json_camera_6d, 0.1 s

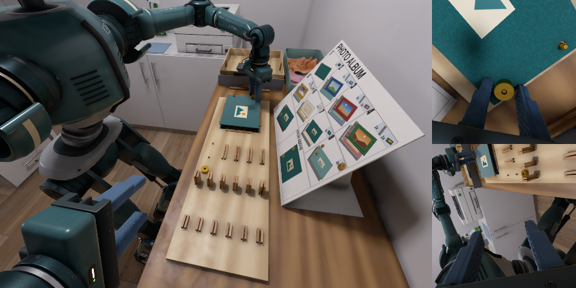R -113 82 277, 18 -29 94, -7 95 31, 51. L 151 -194 772, 2 71 71, -45 -63 64, 30. Base. Camera 1316, -2 -71 -71
{"right": {"position": [-0.113, 0.082, 0.277], "rotation": [0.980, 0.124, -0.153, -0.072, 0.949, 0.307], "gripper": 0.051}, "left": {"position": [0.151, -0.194, 0.772], "rotation": [-0.895, 0.329, -0.301, -0.445, -0.625, 0.641], "gripper": 0.030}, "base": [0.000, 0.000, 0.000]}

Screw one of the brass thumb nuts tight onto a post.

{"right": {"position": [-0.113, 0.082, 0.278], "rotation": [0.980, 0.124, -0.154, -0.072, 0.949, 0.306], "gripper": 0.051}, "left": {"position": [0.151, -0.194, 0.773], "rotation": [-0.560, 0.596, -0.576, -0.828, -0.382, 0.409], "gripper": 0.030}, "base": [0.000, 0.000, 0.000]}
